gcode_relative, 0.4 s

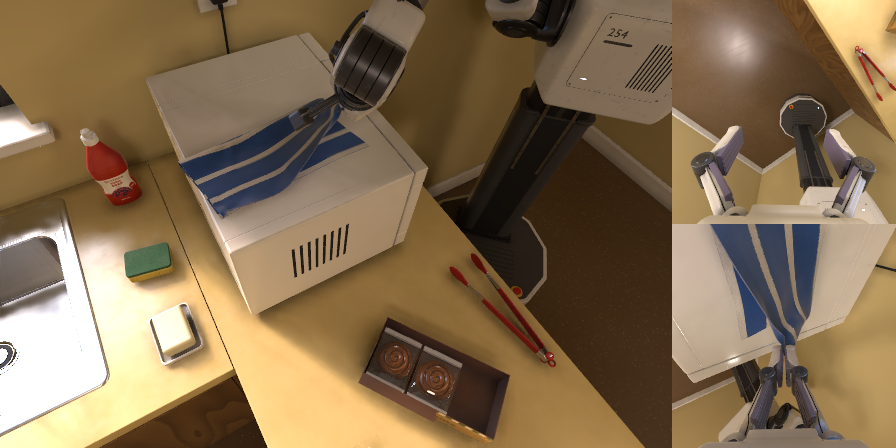R 493 -527 375, -59 -21 -78, -48 -69 54, 2. L 564 248 400, 0 0 -100, 0 -100 0, 96. Camera 1034 -419 844, -54 -12 -84, -27 96 4

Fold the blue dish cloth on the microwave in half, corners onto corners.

T1 G91 G1 X-5.0 Y28.4 Z-50.2 A-2.4 B0.5 C-3.0 S3.6
T2 G91 G1 X0.3 Y-0.2 Z-0.1
